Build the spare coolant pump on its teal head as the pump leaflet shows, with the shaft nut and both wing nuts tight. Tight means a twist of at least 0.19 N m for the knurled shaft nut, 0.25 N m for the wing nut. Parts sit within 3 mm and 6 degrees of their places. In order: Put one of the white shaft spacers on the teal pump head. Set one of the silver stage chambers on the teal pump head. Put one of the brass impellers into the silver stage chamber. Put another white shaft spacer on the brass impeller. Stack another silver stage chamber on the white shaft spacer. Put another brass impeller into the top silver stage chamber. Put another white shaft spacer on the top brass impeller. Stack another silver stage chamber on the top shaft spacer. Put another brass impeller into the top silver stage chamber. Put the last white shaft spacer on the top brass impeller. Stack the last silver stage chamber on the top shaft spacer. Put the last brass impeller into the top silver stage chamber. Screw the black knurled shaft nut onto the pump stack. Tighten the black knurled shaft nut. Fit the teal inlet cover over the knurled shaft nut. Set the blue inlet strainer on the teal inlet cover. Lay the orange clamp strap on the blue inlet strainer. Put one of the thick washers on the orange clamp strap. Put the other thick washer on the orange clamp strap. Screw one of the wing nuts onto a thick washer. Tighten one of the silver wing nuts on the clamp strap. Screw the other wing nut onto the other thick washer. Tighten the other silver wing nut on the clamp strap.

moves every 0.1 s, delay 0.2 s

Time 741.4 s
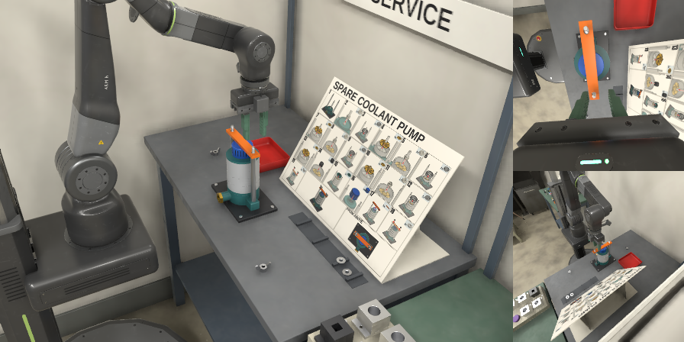C533 R507659534500600500589500545036e432554513

R533519463
R532520463
R532521464
R531522465
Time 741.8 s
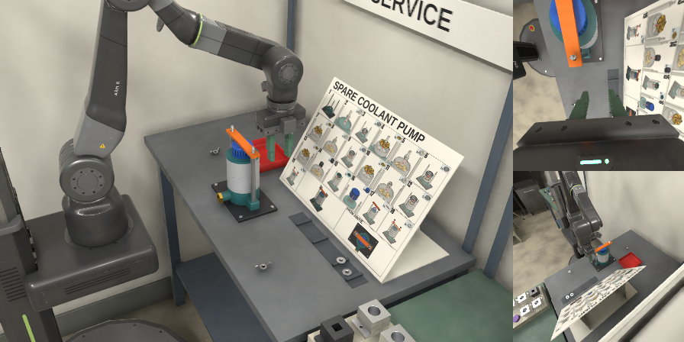C533 R522666518499600501589500545036e447559512

R530522466
R529524467
R528527468
R528529469
